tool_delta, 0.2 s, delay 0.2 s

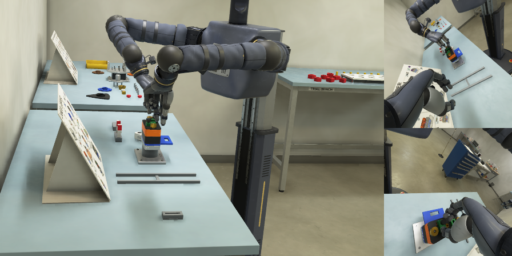R -104 470 1898, -1 100 0, 83 1 -56, 21, tips 15 28 124, 24 65 125, 6 65 126, -10 40 66, -21 39 60. L -60 402 1538, 0 100 0, 30 0 -96, 26, tips 14 -26 124, 24 -67 125, 6 -67 125, -10 -40 66, -22 -39 60. Base. Camera 1490, 2 27 96, 100 -8 0

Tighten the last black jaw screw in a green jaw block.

R499502500499500396501t500500500i500499500m500499500r500500500l500500500 L500501500500500500501t500500500i500500500m500500500r500500500l500500500 B500500500
